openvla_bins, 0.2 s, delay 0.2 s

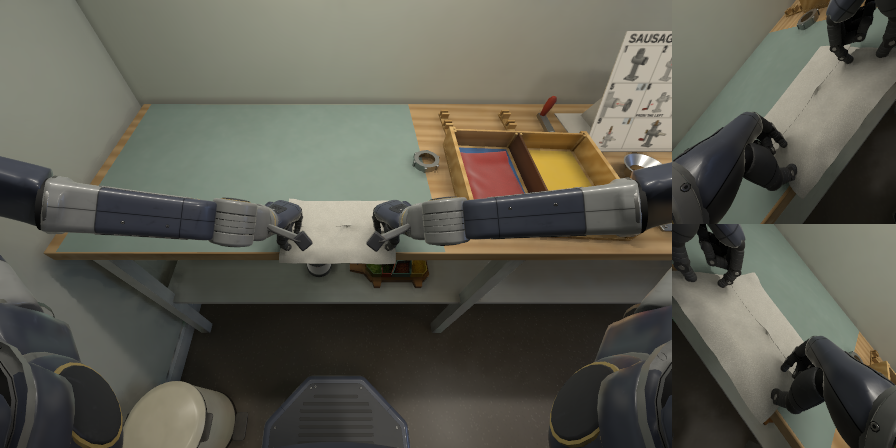R 110 33 659, 0 57 82, -39 -76 53, 17, tips 14 24 124, 15 70 125, 7 44 74, -10 41 66, -22 40 59. L -102 33 659, 0 57 82, -36 77 -53, 17, tips 15 -25 124, 15 -69 125, 6 -44 74, -10 -40 66, -22 -39 60. Base. Head 0 55. Camera 1434, 0 -57 -82

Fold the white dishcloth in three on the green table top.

128 127 127 128 128 128 57 128 128 128 128 128 128 128 128 128 128 128 128 128 128 128 128 127 127 129 129 129 56 128 128 128 128 128 128 128 128 128 128 128 128 128 128 128 128 128 128 128 128
